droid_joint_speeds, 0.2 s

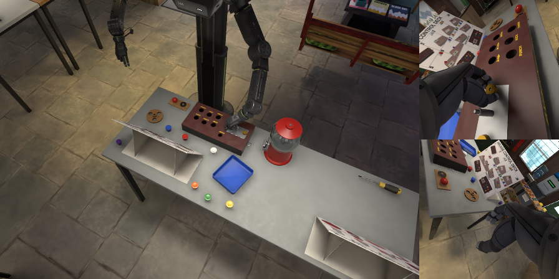R joints -13 63 -12 115 66 -45 -17, 396 -297 1013, 0 0 -100, 76 65 0, 50, tips 13 8 104, 20 71 106, 5 71 105, -8 34 56, -18 33 50. L joints 13 44 -17 53 94 -59 -90, 439 420 874, 1 -2 -100, -58 81 -2, 16, tips 15 -25 104, 19 -55 105, 4 -52 105, -8 -34 49, -18 -33 45. Torso joints 940. Base. Camera 1252 720 2090, -47 -25 -84, -48 88 0

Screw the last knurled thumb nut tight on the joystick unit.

[0.00, 0.00, 0.00, 0.00, 0.00, 0.00, 0.00, 0.38, 0.000, 0.000, 0.000, 0.000, 0.000, 0.000, 0.000, 0.000, 0.000, 0.000, 0.000, 0.000, 0.000, 0.000, 0.000, 0.00, 0.00, 0.00, 0.00, 0.00, 0.00, 0.00, 0.98, -0.003, 0.109, 0.053, 0.003, -0.048, 0.015, 0.001, -0.054, 0.028, 0.000, 0.001, -0.003, 0.000, 0.000, 0.000, 0.000, 0.000, 0.000, 0.00]
